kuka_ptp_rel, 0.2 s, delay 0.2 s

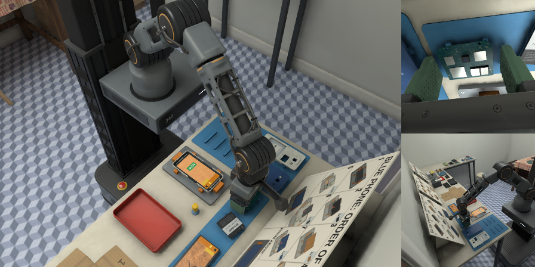R joints 16 41 88 0 51 -19, 557 -138 20, 0 0 -100, 6 -100 0, 77. Torso joints 467. Camera 769 -560 851, -42 47 -78, 76 66 -1

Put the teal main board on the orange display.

PTP_REL {A1 -0.01, A2 0.08, A3 -0.09, A4 0.00, A5 0.01, A6 0.01}
GRIP(73.2)
